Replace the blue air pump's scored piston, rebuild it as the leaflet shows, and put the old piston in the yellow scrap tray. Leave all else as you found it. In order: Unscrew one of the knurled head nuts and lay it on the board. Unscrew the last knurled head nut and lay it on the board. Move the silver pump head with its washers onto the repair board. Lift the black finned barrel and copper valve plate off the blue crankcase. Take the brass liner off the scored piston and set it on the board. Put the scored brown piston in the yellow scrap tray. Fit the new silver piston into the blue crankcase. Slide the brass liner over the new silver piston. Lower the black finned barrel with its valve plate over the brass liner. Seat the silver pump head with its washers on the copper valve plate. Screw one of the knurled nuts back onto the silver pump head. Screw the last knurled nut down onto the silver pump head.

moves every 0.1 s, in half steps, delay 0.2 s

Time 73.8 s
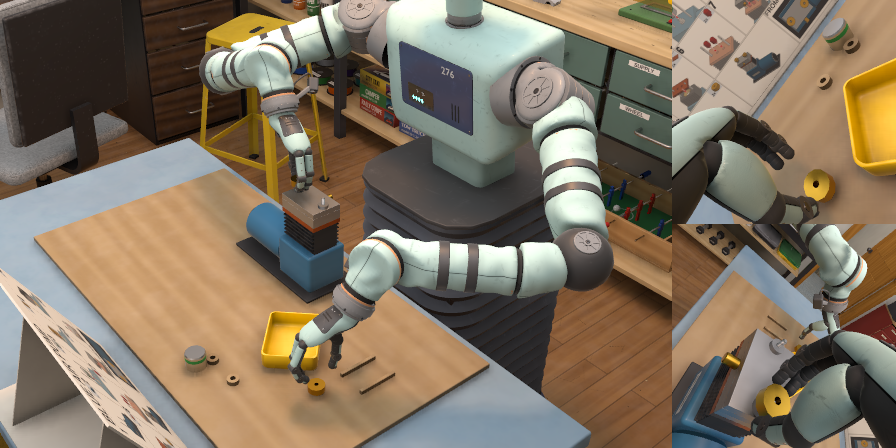C533 R482690575495600498513499401034t513516605i518563605m503563605e442672653 L493725491500600503587498549038t512486605i517435606m503435605e587680502

R503496501498612501500
R503496501498612501500t500505500i500496500m501495500
R501496502501606502500t501500500i500496500
R500494500501568502500t501503499i500499500m500499500
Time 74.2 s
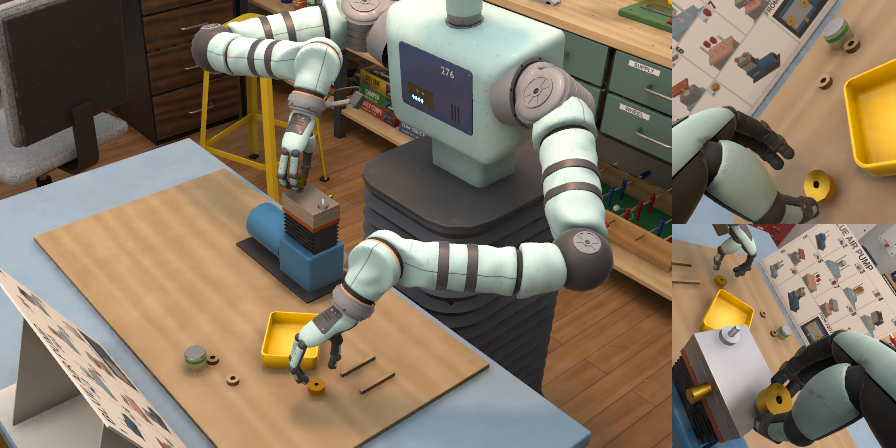C533 R484690575495600502426498433024t512522605i518558605m503557606e442652640 L492725491501600503587498549038t512486605i517435606m503435605e587680502

R501494502501518502500t501509498i499497499m500498499
R501496504502458499500t502515496i499495498m500497498e481564533
R500498506501408497500t502515496i499493498m500496498
R497498505499390498500t501514496i500492498m500494498
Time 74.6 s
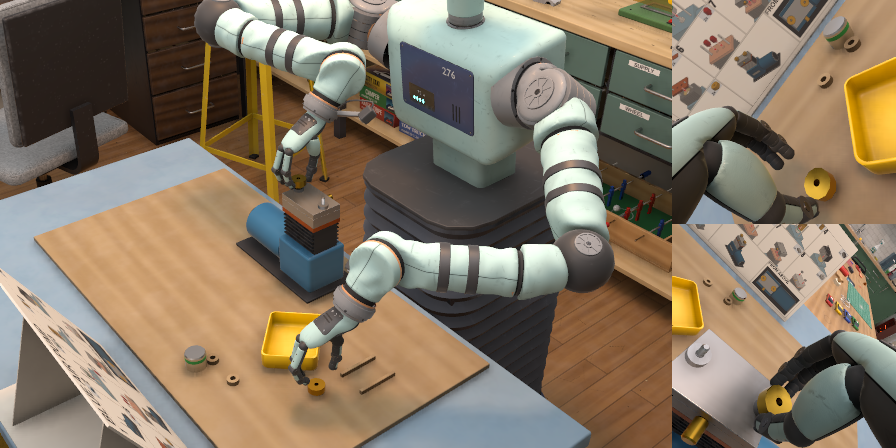C533 R485690574495600503423498436022t513523605i517557605m503558606e444646637 L493725491500600503587498549038t512486605i517435606m503435605e587680502

R499498503498386501500e496616575
R499498503498384501500t498513496
R498498501498384501500e511566530
R500498500497384499500
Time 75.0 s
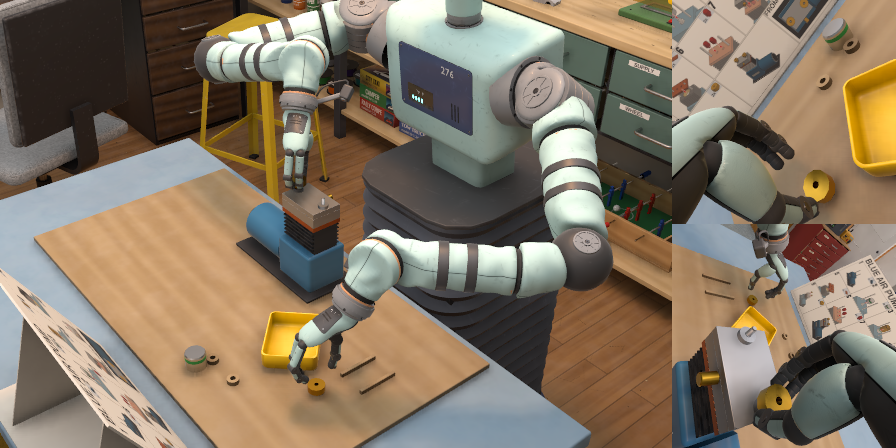C533 R483690575495600499498499400021t514523604i518557605m503557605e442670652 L492725491500600503587498549038t512486605i517435606m503435605e587680502

R500498500499384498500e513528475
R500498500499384498500
R500496500499384498500e512492438
R502496499499384498500
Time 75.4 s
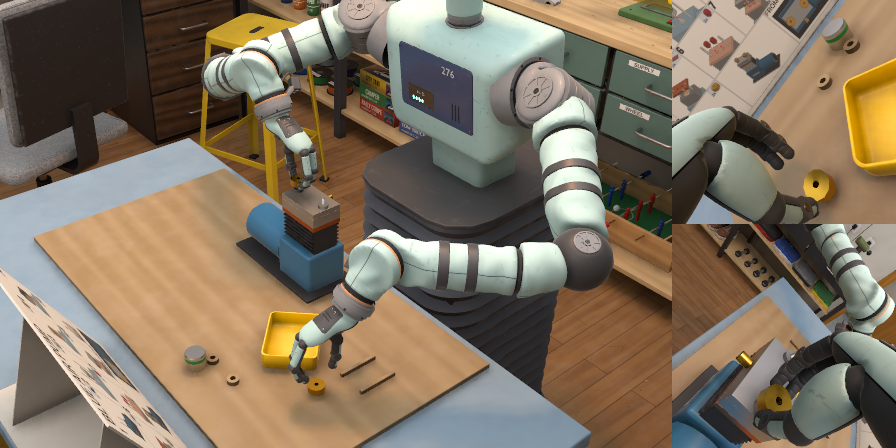C533 R481690574498600495576498435021t514523604i518556605m503556605e444676648 L492725491501600503587498549038t512486605i517435606m503435605e587680502

R502496499499392498500t498510498i500495499m501497499
R502496499500436500500t499504500i500498500m500499500
R504496499500488500500t500499500i500501500m500501500
R504496501500546500500i500501500m500501500e497522524
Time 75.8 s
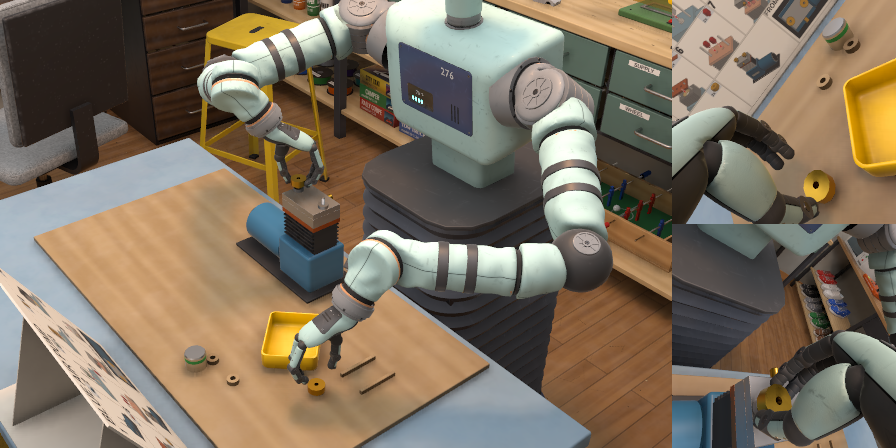C533 R481690573503600495600497500022t514523605i518557605m503557605e446670636 L492725491501600503587498549038t512486605i517435606m503435605e587680502

R503498501502592499500t499499499i500502500m500502500
R501498504500610500500t500499499i500503500m500503500e489530566
R501496504498614501500t500496500i500505500m500506500
R501496504498614501500t500495500e489502554
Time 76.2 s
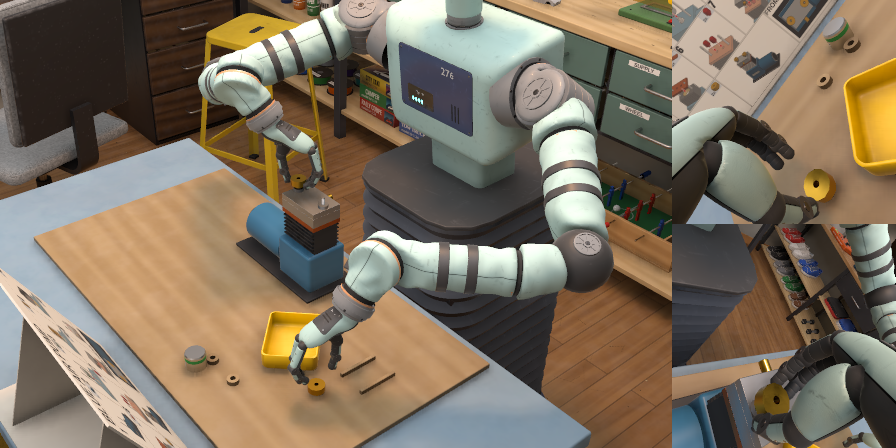C533 R481690574498600495578499437027t514519604i518560605m503559605e445675646 L492725491500600503587498549038t512486605i517435606m503435605e587680502

R503498503499612498500
R503498501499614498500t499498500e489470512
R503496501498614501500t499504500i499498500m500497500
R503496501498612501500t499506500i499496500m500495500
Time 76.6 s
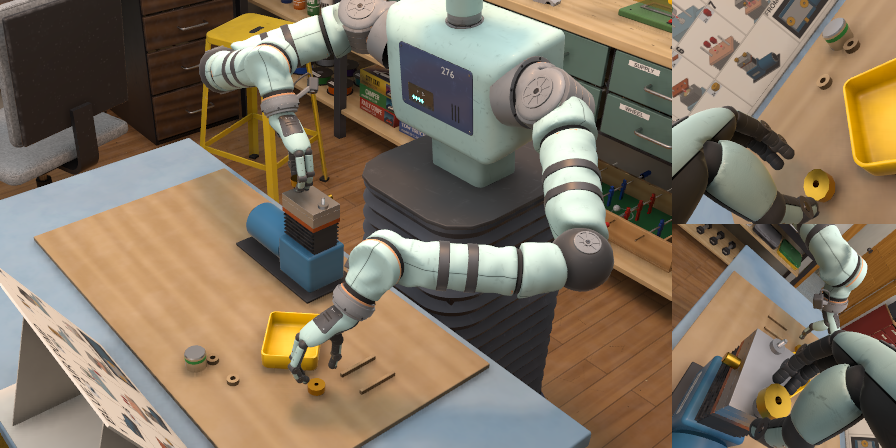C533 R482690575495600498513499401035t513515604i518563605m503563605e442671653 L492725491500600503587498549038t512486605i517435606m503435605e587680502

R503496501500612500500m500495500
R503496501500614500500t500505500i500496500m500495500
R503496501501606502500t500504500i500496500m500495500
R501494502501568502500i500496500e526420444
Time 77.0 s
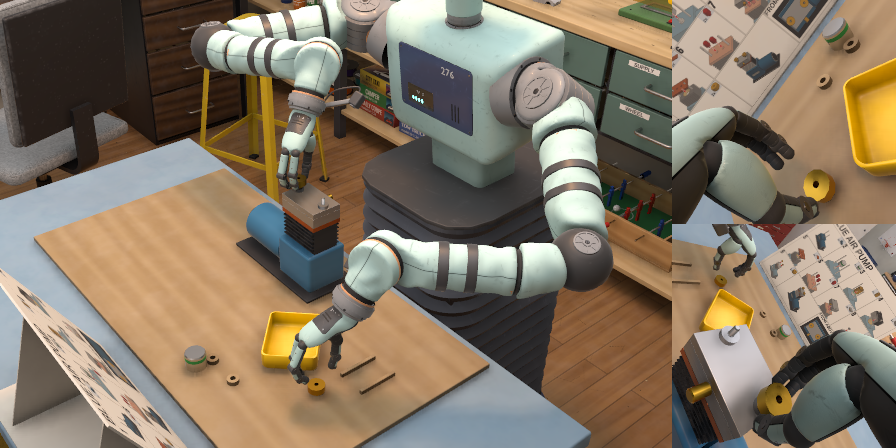C533 R484690575495600502426498433025t512521604i517559605m503558605e442650640 L492725491501600503587498549038t512486605i517435606m503435605e587680502

R501494502501518502500i500499499m500499499
R501496504502458499500t502508498i500497499m500498498
R502496506501408497500t502514496i500494498m501496498
R498498507499388498500i500493499m501495498
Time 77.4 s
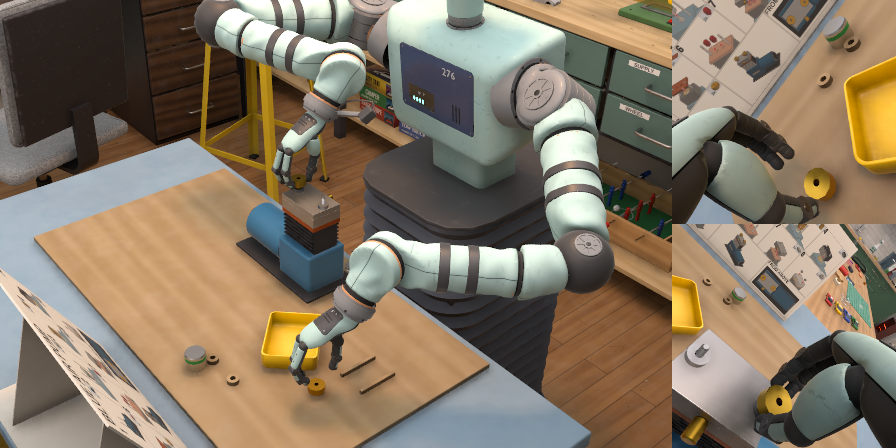C533 R485690574495600503429499430023t513522605i518558605m503558605e444645636 L492725491500600503587498549038t512486605i517435606m503435605e587680502

R499498504498384501500i500492498m501494498e497620576
R501498502498384501500
R500498500497386499500t499511497e512568532
R500498500497386499500t499512497
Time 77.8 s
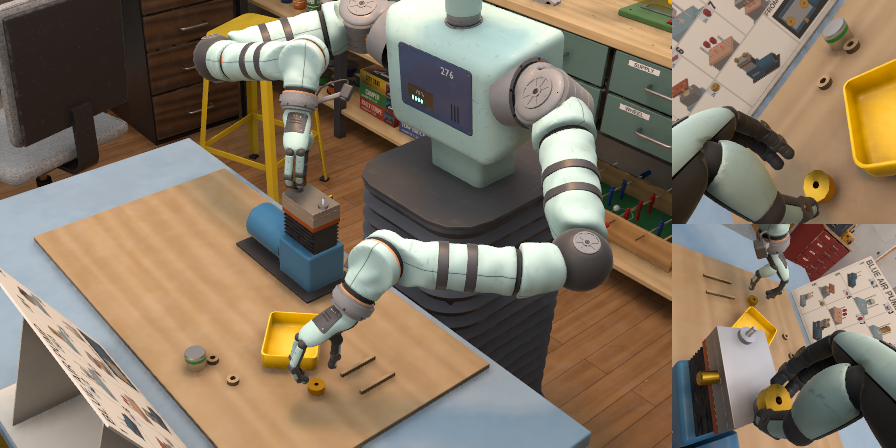C533 R483690575495600498509499400021t514523604i518557605m504557605e442669652 L492725491500600503587498549038t512486605i517435606m503435605e587680502

R500498500499384498500e513528475
R500498500499384498500
R502498499499384498500e512492438
R502498499502386499500
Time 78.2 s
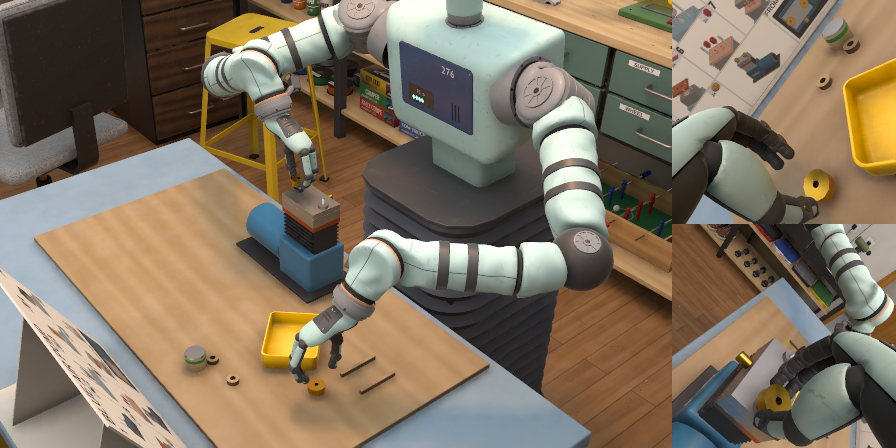C533 R481690574498600494576498435021t514523604i518557605m504556605e444675648 L492725491500600503587498549038t512486605i517435606m503435605e587680502

R502496499502392499500t499510497i499495499m500497499
R502496499500434500500t499503499i500499500m500499500
R503498501500488500500t500499500i500501500m500501500
R503498503500548500500t499499500i500501500m500502500e498526526
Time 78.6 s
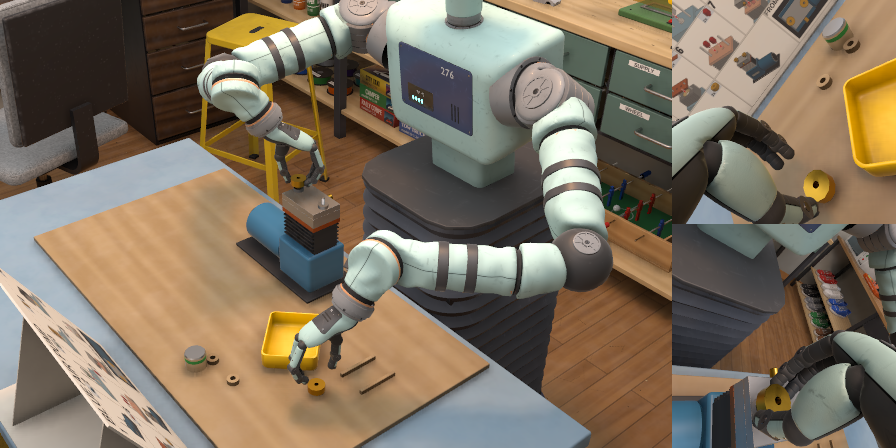C533 R481690572503600495600497501022t515522604i518557605m504556605e446669636 L492725491501600503587498549038t512486605i517435606m503435605e587680502

R503498501500594500500t499499500i500502500m500503500
R501498502500610500500t500499500i500503500m500503500e489530566
R501496504500614500500t500497500i500504500m500504500
R503496503500616500500t500496500i500502500e489500552
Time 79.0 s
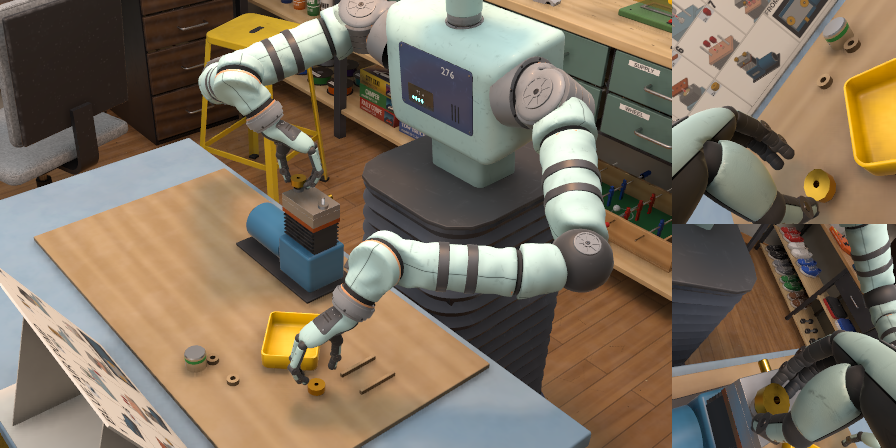C533 R481690573499600495584498446027t514520605i518559605m504559605e445675646 L492725491500600503587498549038t512486605i517435606m503435605e587680502

R503496503500614500500
R503498501500614500500i500501500m500502500e488470510
R503498501498614501500t499499500
R503496501498614501500
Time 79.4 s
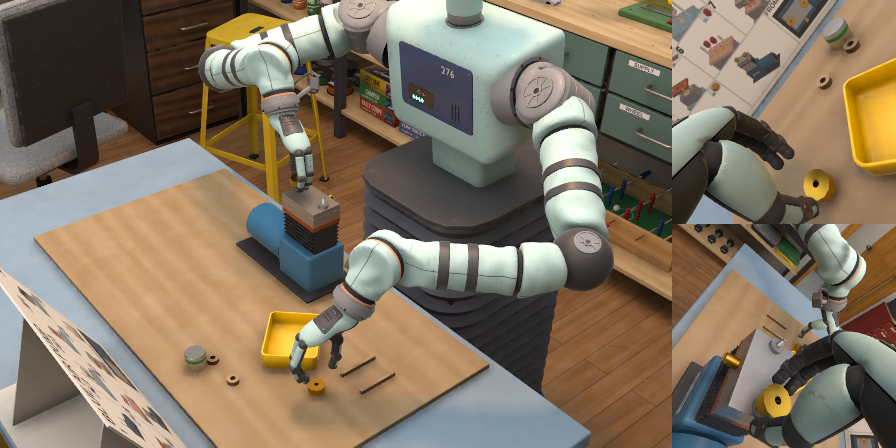C533 R482690575495600498512499401033t514516605i518561605m504562605e442671653 L492725491500600503587498549038t512486605i517435606m503435605e587680502

R503496501500612500500t499504500i500498501m500498501
R503496501500612500500t499506500i500496501m500496501
R501494502499606503500i500496500m500495500
R501494502499568504500t500505500i500494500m500494500e526420444
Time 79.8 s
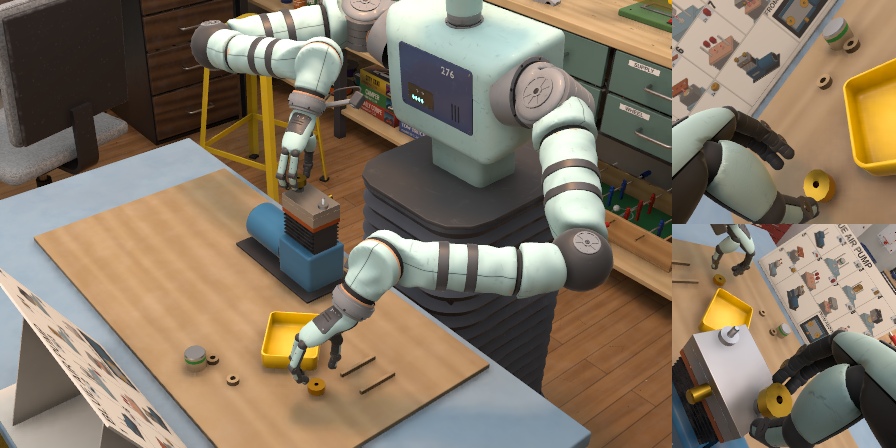C533 R484690575496600502432499427030t513519605i518561606m504561606e442650640 L492725491501600503587498549038t512486605i517435606m503435605e587680502

R501494502501524502500t500501500i500498500m500499500
Rt501506498i499495499m500499499
Rt501511497i499493498m500497498
Rt501514496i499491497m500496498
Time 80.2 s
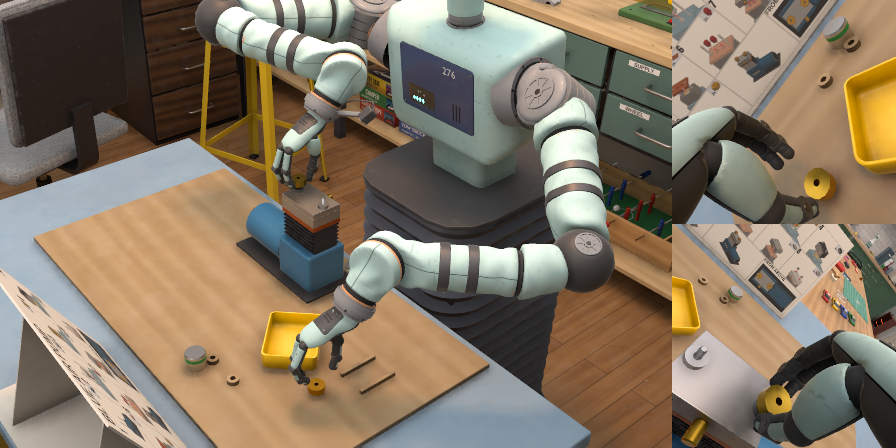C533 R485690574495600503413497450024t513521605i518557606m504558606e446639633 L493725491500600503587498549038t512486605i517435606m503435605e587680502

Rt501512497i500493498m500497499
R501498504502474499500t501512497i500492498
R501498504501428497500t500508498i500495499m500499500
R499498504499396498500t500508498i499494499m500498500
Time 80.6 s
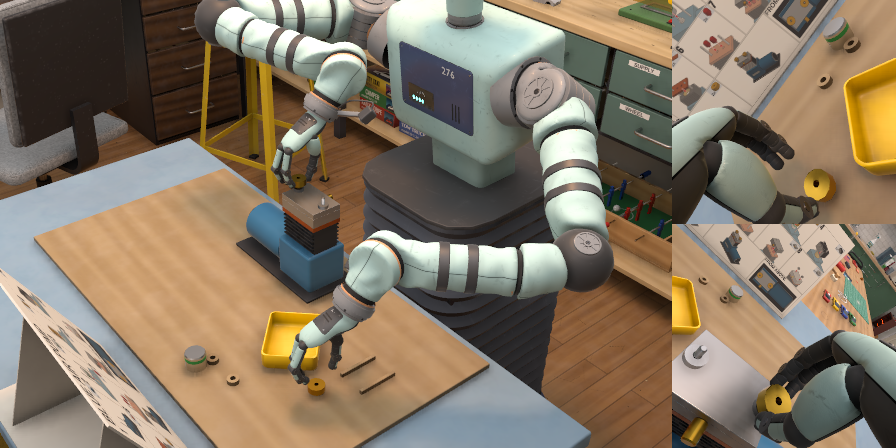C533 R485690574495600504418498443022t513522604i518556605m503557605e445642635 L493725491500600503587498549038t512486605i517435606m503435605e587680502

R499498504498386501500t501509498i499493498
R499498504498384501500t500511497m500497499e501604569
R499498503497384499500i500491498
R498498501497384499500t499511497m501497499e512558517
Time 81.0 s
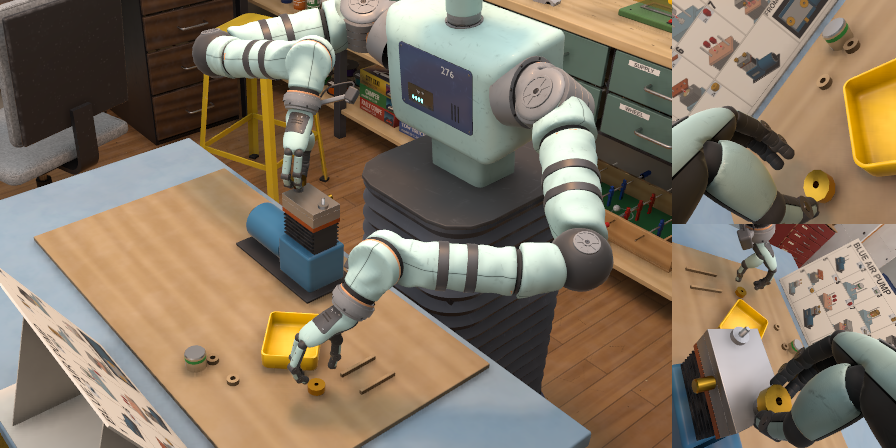C533 R483690575494600499498499400021t514523604i518557605m503557605e441667651 L492725491500600503587498549038t512486605i517435606m503435605e587680502

R498498501499386498500i500492498
R500498500499386498500e513518462
R500496500499384498500
R500496500499384498500e514484431
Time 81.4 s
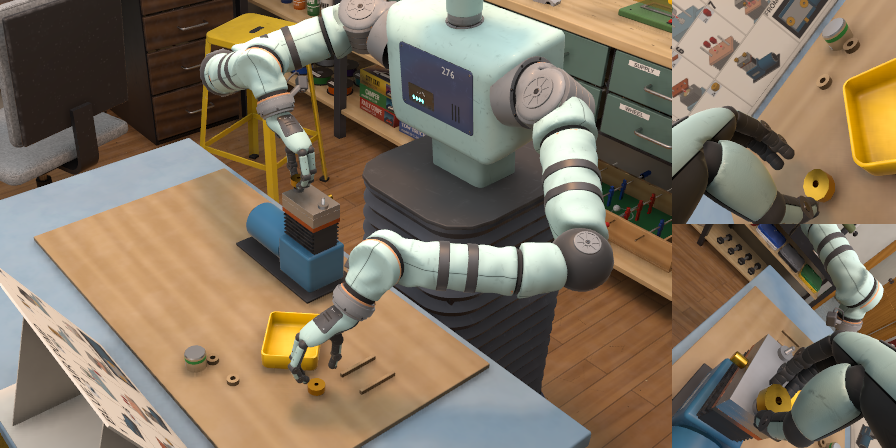C533 R481690574497600495568498427021t514523604i518556605m504557605e444675650 L492725491500600503587498549038t512486605i517435606m503435605e587680502

R503496501500384500500
R504496501500412500500t499506499i499496499m500498500
R504496499500460500500t501500500i500500501m500499500
R503496501500518500500t500499500i500501500m500501500
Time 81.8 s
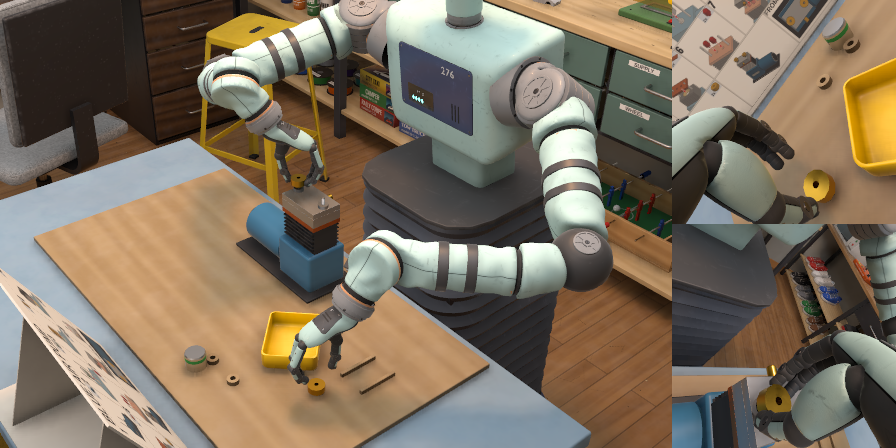C533 R481690572503600495600497500022t514522604i518557605m504557605e446670637 L492725491501600503587498549038t512486605i517435606m503435605e587680502

R503496501502572499500t499499500i500502500m500502500e492530542
R503498503503602501500t499499500m500503500
R501498504500612500500t500498500i500503500m500504500e487524567
R501496504498614501500t500496500i500505500m500504500
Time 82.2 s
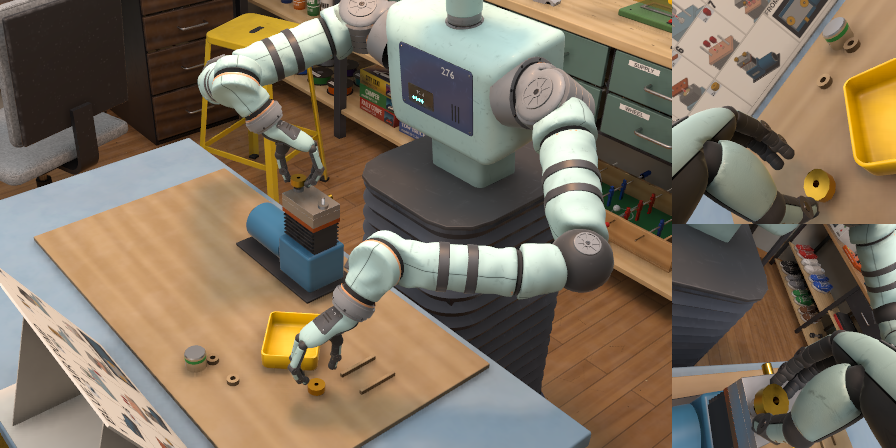C533 R481690574499600496584499446027t513520605i518559606m504559605e445673644 L492725491500600503587498549038t512486605i517435606m503435605e587680502

R503496503498614501500e489492545
R503496501498614501500m500502500
R503498501500614500500e489460499
R503498501500612500500t500506500i500494500m500495500
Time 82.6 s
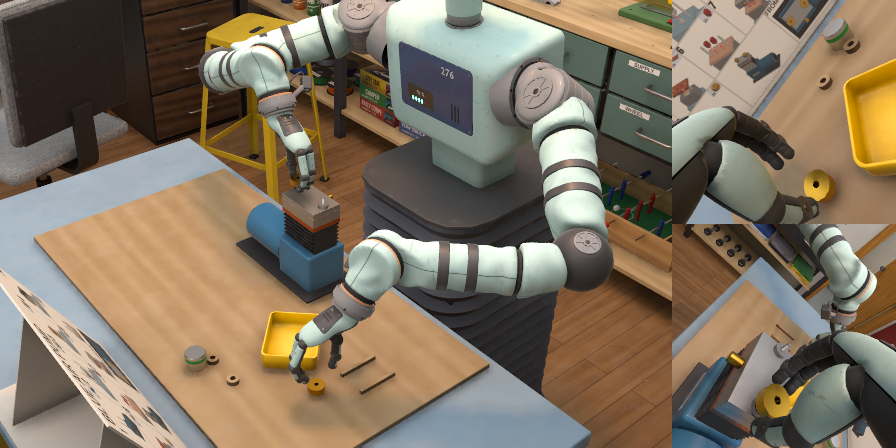C533 R482690575495600497524499403034t513516604i518563606m504562605e442671654 L492725491500600503587498549038t512486605i517435606m503435605e587680502

R503496501498612501500m500495500
R503496501498614501500i500494500
R504496501500614500500t499505500i500495500m500495500
R501494502501588502500t500503499i499496499m500499500
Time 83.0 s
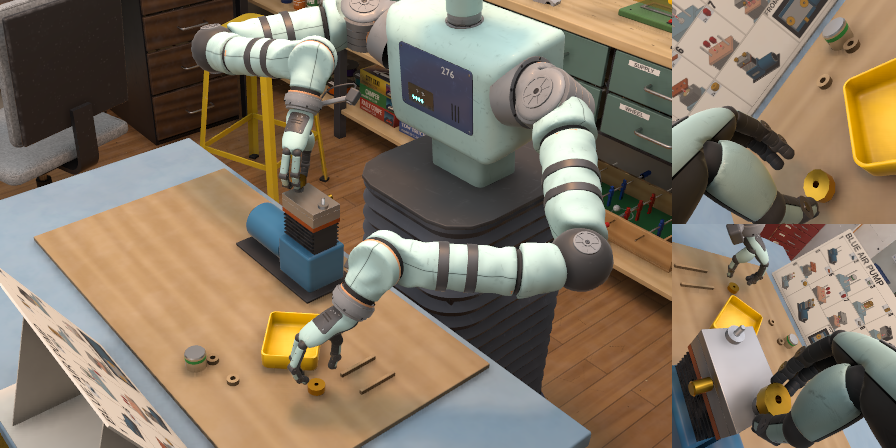C533 R484690575495600501441498419025t513521605i518559606m504559605e442653643 L492725491501600503587498549038t512486605i517435606m503435605e587680502

R499494503501544504500t500507498i499494498m500498499
R499494504501488502500t502513496i499491497m500497498e494524508
R502496506500430500500t502511497i500494498
R500498506499396498500t501509498
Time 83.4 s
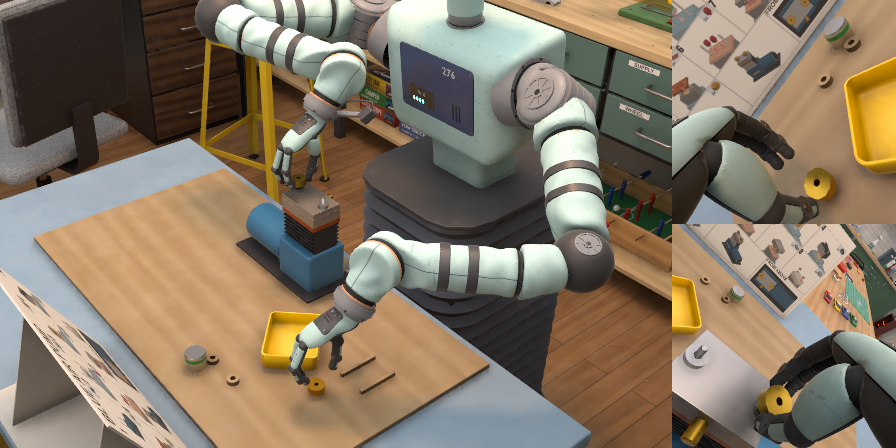C533 R485690574495600503418498443022t512522604i518556605m504558605e445641635 L493725491500600503587498549038t512486605i517435606m503435605e587680502

R499496504500386500500t501510498i500493498m500496499e486628582
R499496503498384501500t500511497i499491498
R501498502498384501500t500512497i499490498
R501498502497384499500t499512497m500496499e512556517
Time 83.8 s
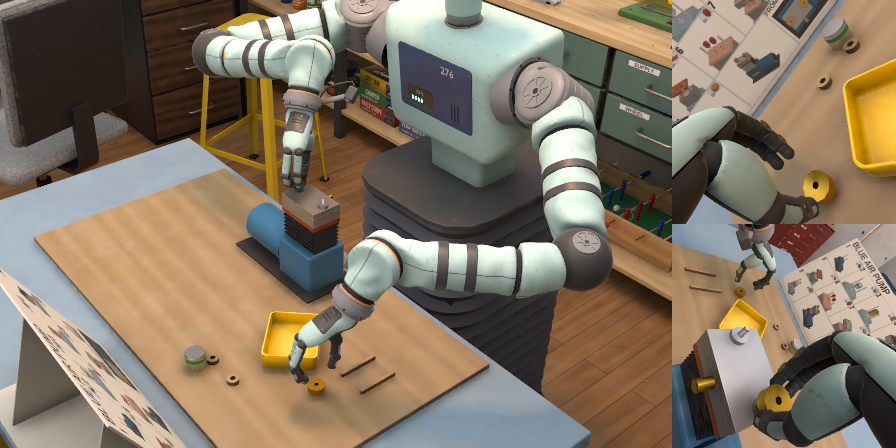C533 R483690575495600499487499401022t514523604i518557605m504557605e441667651 L492725491501600503587498549038t512486605i517435606m503435605e587680502

R498498501499384498500
R500496500499384498500e513520462
R500496500499384498500
R500498500499384498500
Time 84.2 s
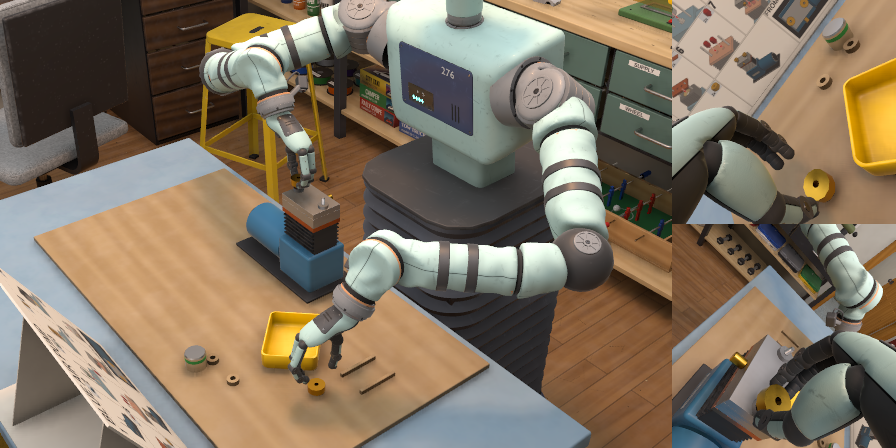C533 R481690574497600495568498427021t514523604i518556605m503557605e444675650 L492725491500600503587498549038t512486605i517435606m503435605e587680502

R502496499500386500500e515470422
R502496499500412500500t499506499i500495499m500498500
R504496499500460500500t500501500i500501500m500501500
R504496501503518501500t500499500
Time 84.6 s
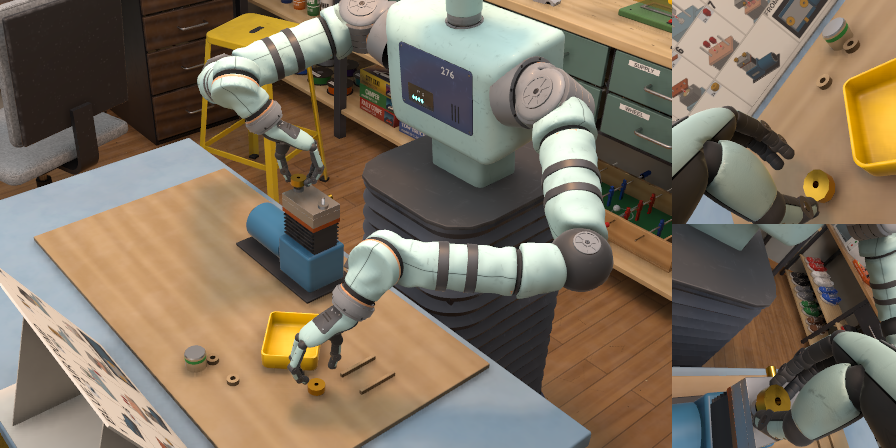C533 R481690573503600494600497498021t515522605i518556606m503556605e446670636 L492725491501600503587498549038t512486605i517435606m503435605e587680502

R503498501503572501500t499499500i500502500m500502500
R501498502501604502500t499499500i500502500m500503500e489534564
R501498504498614501500t500498500i500503500m500504500
R501496504498614501500t499495499i500505499m500505500e487508560
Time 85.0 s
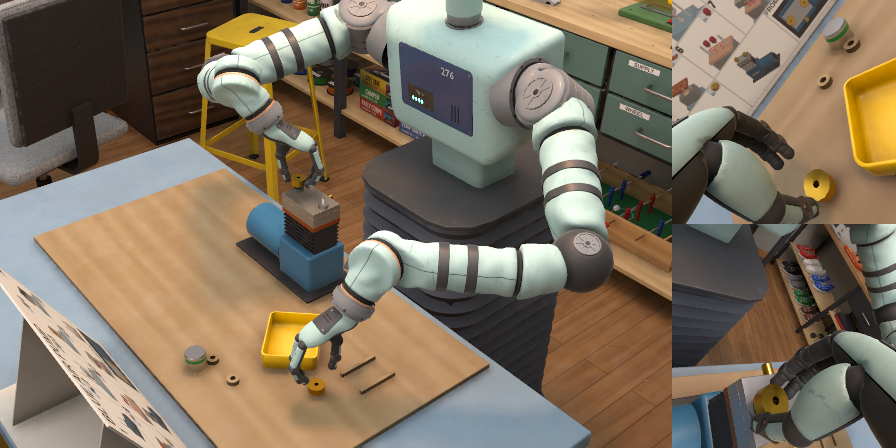C533 R481690573499600495590499456026t514520605i518558606m503558605e445673644 L492725491500600503587498549038t512486605i517435606m503435605e587680502

R501496504500614500500
R503496501499614498500t499497500i500503500e489474524
R503496501498612501500t499499500
R503498501498612501500t499505500i500496500m500496500e493442471
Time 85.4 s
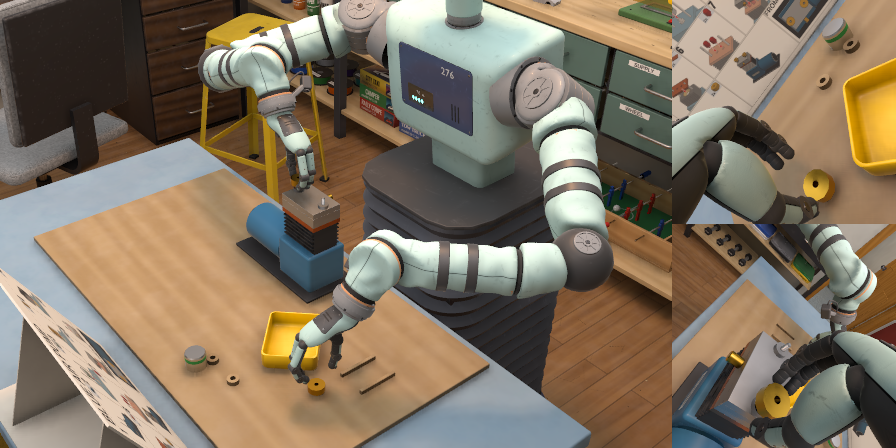C533 R482689575496600498523499403035t513515604i518563605m503563605e442671654 L492725491500600503587498549038t512486605i517435606m503435605e587680502

R504496501498614501500
R503496501500614500500t500505500i500495500m500496500
R503496501500614500500t500504500i500496500m500496500
R501494502501590502500t500504500i500496500m500496500
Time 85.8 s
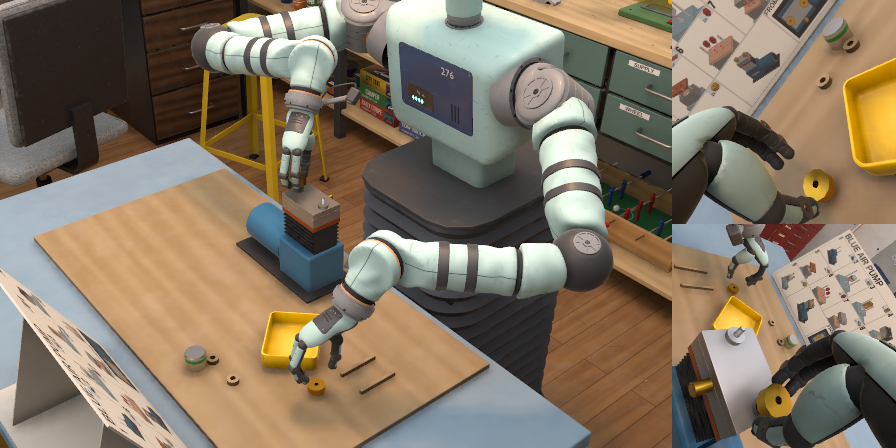C533 R484690575496600502433499426027t513520604i518559605m503559605e442653643 L492725491501600503587498549038t512486605i517435606m503435605e587680502

R499492503501544504500i500495500m500496500e522450462
R499496504501486502500t500502500i500499500m501500500e496524508
R502498506500428500500t501507498i499496499m500499499
R500498506499396498500t501512497i499494498m500497499e471634582
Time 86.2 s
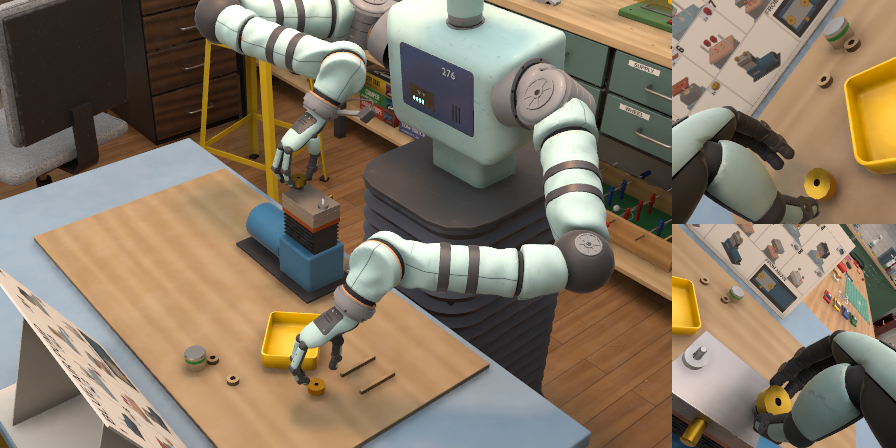C533 R485689574495600503418498443024t513521605i518557606m503557606e445641635 L493725491500600503587498549038t512486605i517435606m503435605e587680502

R497498505500386500500t501512496i499492497m500495498
R499498503498384501500t500512497i500490497m500494498e500604567
R499498503497384499500t499511497
R499498503497384499500i500491498e512558517
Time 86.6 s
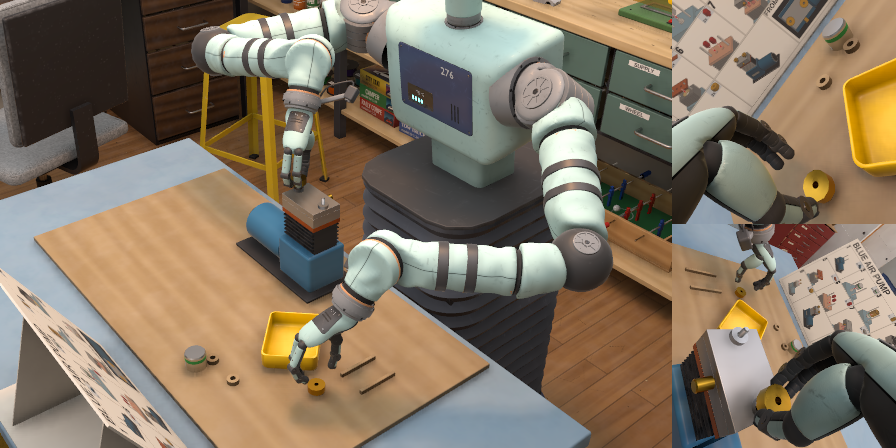C533 R483689575495600499498499400021t515523604i518557605m503557605e441666651 L492725491500600503587498549038t512486605i517435606m503435605e587680502

R498498501497384499500t498512497
R500498500499386498500e513520462
R500498500499386498500
R500496500499384498500e514486431
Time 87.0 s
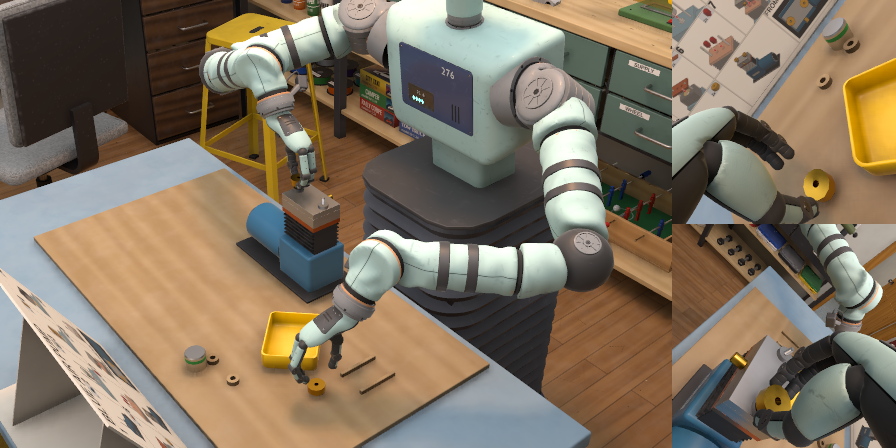C533 R481689574498600495568498426021t514523604i518556605m503556605e443674650 L492725491500600503587498549038t512486605i517435606m503435605e587680502

R502496499500382500500
R502496499499410498500
R502496499499458498500
hold
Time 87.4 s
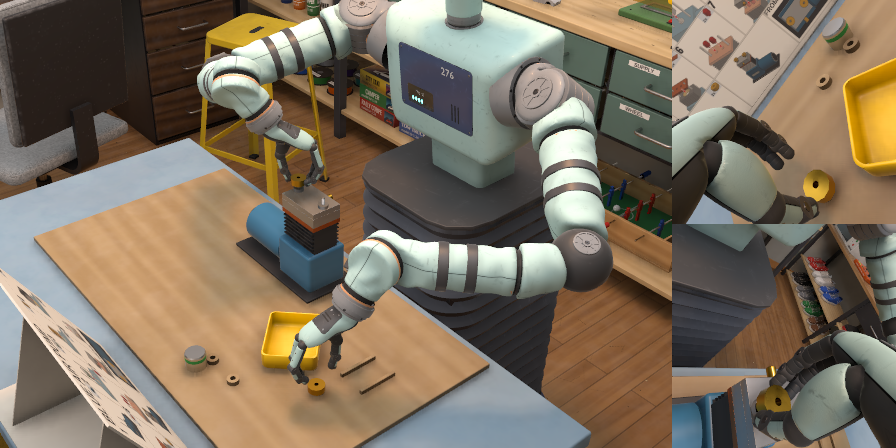C533 R481689573503600495600497501021t514523604i518556605m503556605e446669636 L492725491501600503587498549038t512486605i517435606m503435605e587680502

hold
hold
Rt499506499i499496499m500498500
R504498499500510500500t499500500i500499500m500499500
R504498501500550500500t500499500i500501500m500501500
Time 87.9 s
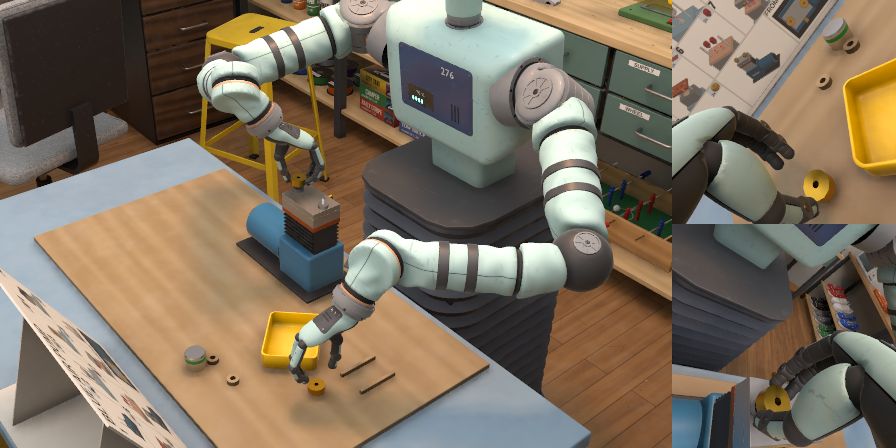C533 R481689573503600495600497502021t514523604i518556605m503556605e446668635 L492725491501600503587498549038t512486605i517435606m503435605e587680502

R503498501501592502500t500499500i500502500m500502500e491534557
R501498502500610500500t500499500i500503500m500503500
R501498504498614501500t501499500i500503500m500504500e489518564
R501498504498614501500t500496500i500504500m500505500
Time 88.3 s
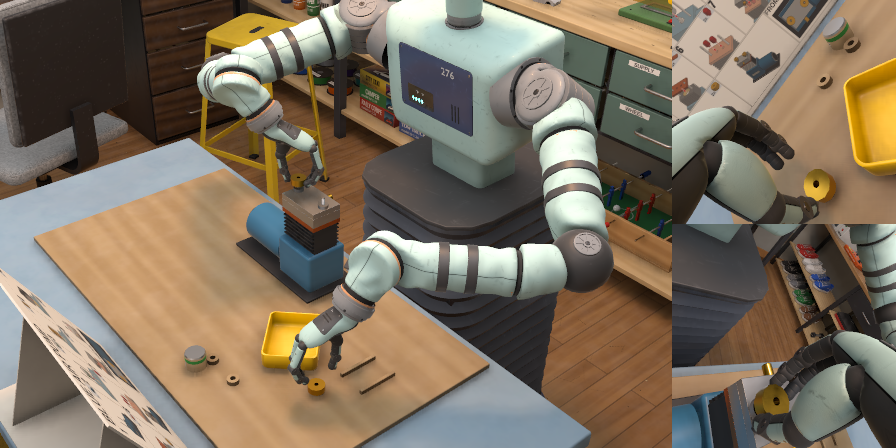C533 R481690573499600495584499446026t514519605i518558605m503558605e444673646 L492725491500600503587498549038t512486605i517435606m503435605e587679502

R501496502497612499500i500504500e488482535
R503496501498612501500t499497500
R503498501500612500500t499505500i499497500m501497500e491450484
R503496501497612499500t499507500i499495500m501496500
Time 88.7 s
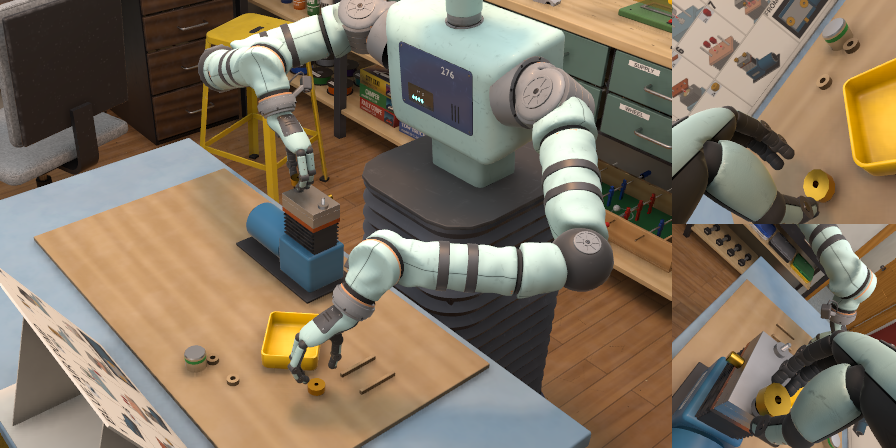C533 R482690575495600498524499403033t514516605i518562605m503562605e441669654 L492725491501600503587498549038t512486605i517435606m503435605e587680502

R503496501498614501500m500496500
R503496501500614500500t500505500i500495500m500496500
R503494501501606502500t500500499i500499500m500496501
R501494502501568502500t501503499i500498499m500501500
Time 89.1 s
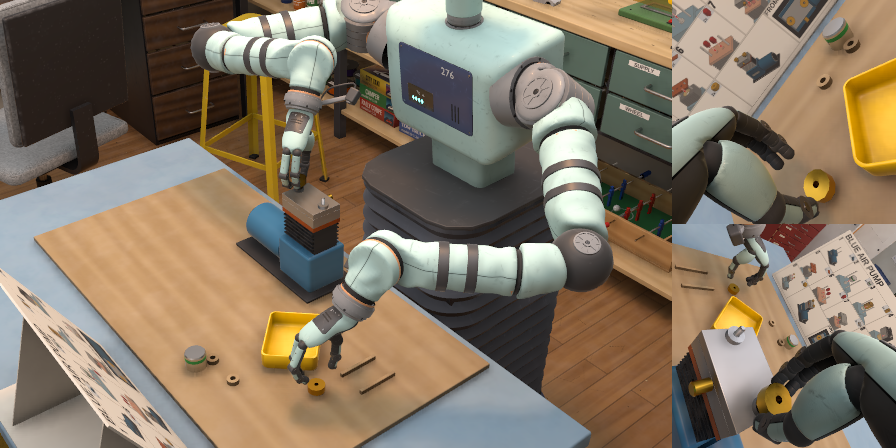C533 R484690575496600502433498426024t512521605i518559606m503558605e442649641 L492725491501600503587498549038t512486605i517435606m503435605e587680502

R501494502501518502500t501508498i500496499m500499499e508484485
R499496504502456499500t502514497i500493498m500498498
R500498506502408499500t501513497m500497499
R497498505500390500500i500493499m500496499
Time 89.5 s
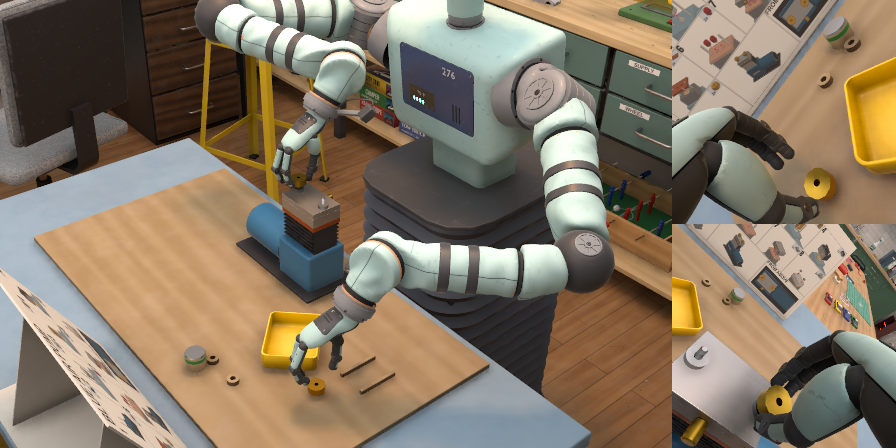C533 R485689574495600503418498443023t513522604i518557605m503558605e444644637 L493725491500600503587498549038t512486605i517435606m503435605e587680502

R497498503498384501500t499512496i499492498e493618578
R499500503498384501500
R498500501497384499500e510570532
R498500501499384498500
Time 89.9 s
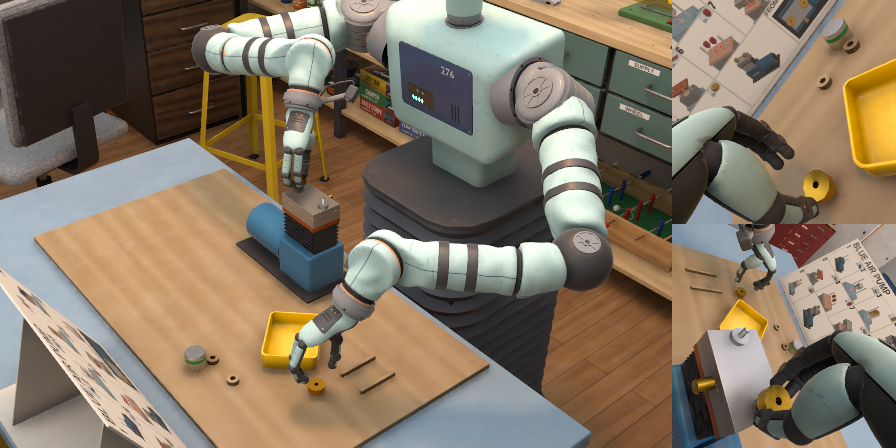C533 R483689575494600500487499401021t514524604i518557605m503558605e441667652 L492725491500600503587498549038t512486605i517435606m503435605e587680502

R498498501499384498500e513530475
R497498499499384498500
R499498498499384498500
R502498499499384498500e515480426
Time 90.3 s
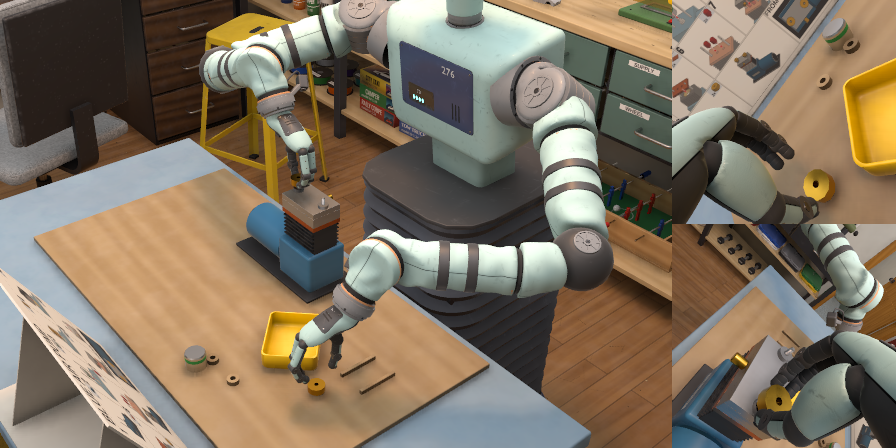C533 R481689575498600496568499427021t514523604i517557605m503557605e444674649 L492725491500600503587498549038t512486605i517435606m503435605e587680502

R502496499499392498500
R504492499499432498500
R504490499t498512497i500493498m501496499
R504490501
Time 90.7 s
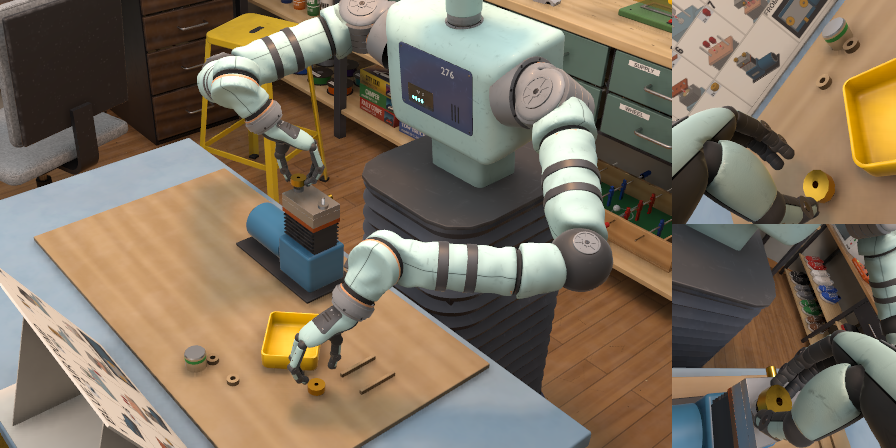C533 R481689573503600495600497498021t514523604i517557605m503557605e446668636 L492725491501600503587498549038t512486605i517435606m503435605e587680502

hold
hold
hold
R503482501t500515496i499493498m500496498 L500488515t500505500i500495500m500495500
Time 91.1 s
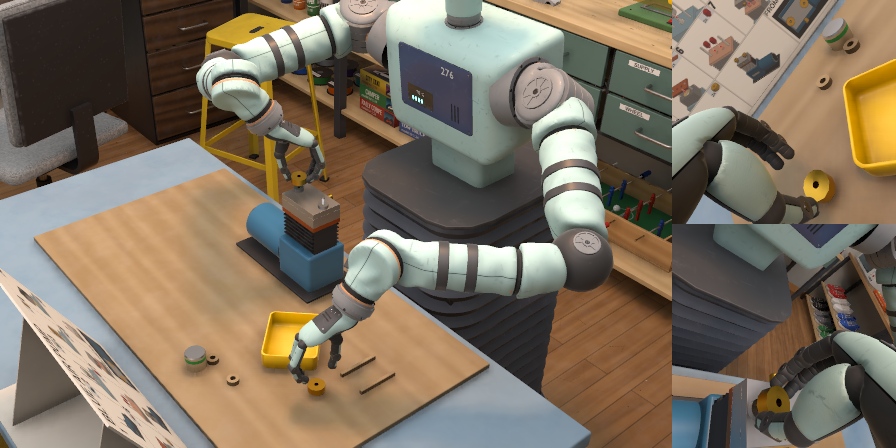C533 R481688573503600495600497502022t512523604i518556605m504557605e446667635 L492725491501600503587498549038t512486605i517435606m503435605e587680502

R501468504498502501500i499492498m500495498 L501476531500502500500t500511500i500490500m500489500
R493468511498512501500t500515496 L501460550t500516500i500485500m500484500
R483474518500524500500t501515496 L499448570500504500500t500516500i500485500m500485500
R470492530500538500500 L496440581500504500500
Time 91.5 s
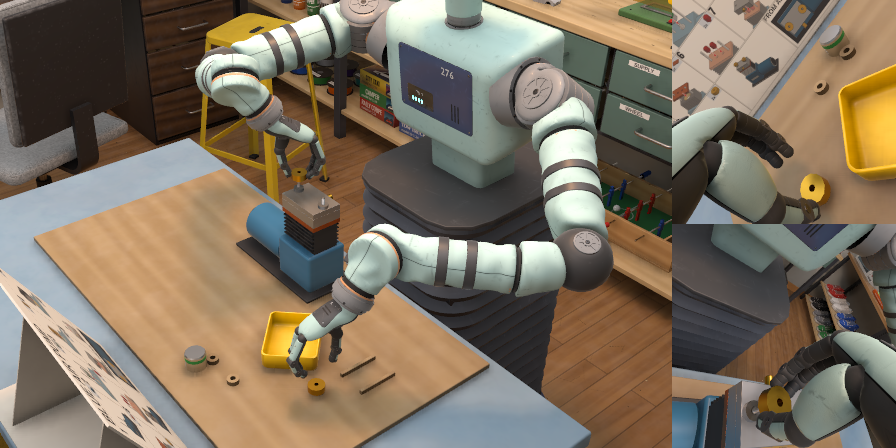C533 R481684573502600495600498501021t511523604i518556605m504558605e445664637 L492722496500600503587498548050t512492605i517429606m503429605e587678501

R456508541500554500500e483528579 L493436586500504500500
R447520552499568498500 L494434590500504500500
R440524556499576498500 L497432591501506497500
R437526559502580499500 L497432591501506497500
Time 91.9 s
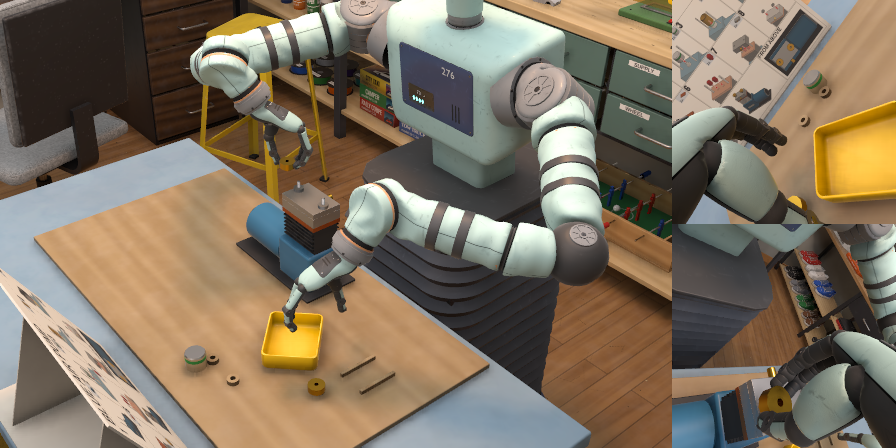C533 R471685582500600494591497459021t511524604i518556605m504558605e441669654 L491707515500600502589500546076t512505605i518416606m503417605e582674500

R439526559502582499500e510518618 L496434589
R445532553501582502500e519518609 L496434589502504499500
R450540547501582502500e525512599 L497434591502506499500
R457548538500582500500t503514496e528512583 L498434589500506500500
